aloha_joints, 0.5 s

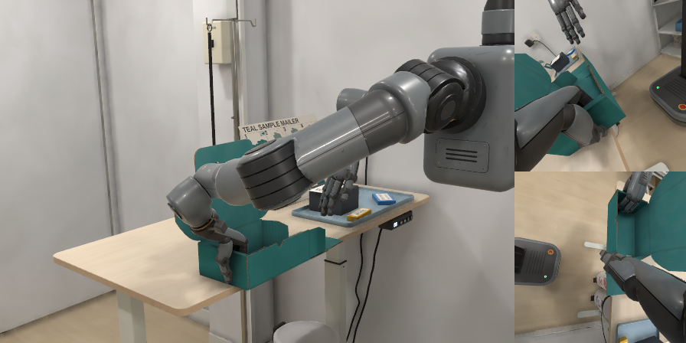R joints 66 52 -72 132 71 -89 32, 389 -61 1042, -22 -53 -82, 45 69 -57, 28, tips 58 103 74, 33 142 96, 6 153 101, -22 144 97. L joints 24 68 -39 98 104 -62 -70, 493 286 906, 0 0 -100, -8 100 0, 3, tips 14 -37 123, 24 -56 125, 6 -56 125, -13 -57 121. Torso joints 766. Base. Camera -395 1073 1392, 70 -69 -21, -71 -71 -3
[0.414, 1.191, -0.675, 1.714, 1.815, -1.083, -1.213, 0.03, 0.014, -0.037, 0.123, 0.024, -0.056, 0.125, 0.006, -0.056, 0.125, -0.013, -0.057, 0.121, 1.148, 0.903, -1.256, 2.306, 1.241, -1.560, 0.566, 0.29, 0.058, 0.103, 0.074, 0.033, 0.142, 0.096, 0.006, 0.153, 0.101, -0.022, 0.144, 0.097, 0.766, 0.000, 0.000, 0.000]

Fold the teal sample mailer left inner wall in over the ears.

[0.395, 1.198, -0.669, 1.713, 1.822, -1.075, -1.226, 0.00, 0.022, -0.073, 0.104, 0.022, -0.036, 0.115, 0.006, -0.041, 0.117, -0.013, -0.053, 0.119, 1.152, 0.892, -1.258, 2.299, 1.242, -1.562, 0.562, 0.30, 0.058, 0.103, 0.074, 0.034, 0.142, 0.096, 0.006, 0.152, 0.102, -0.022, 0.144, 0.098, 0.766, 0.000, 0.000, 0.000]
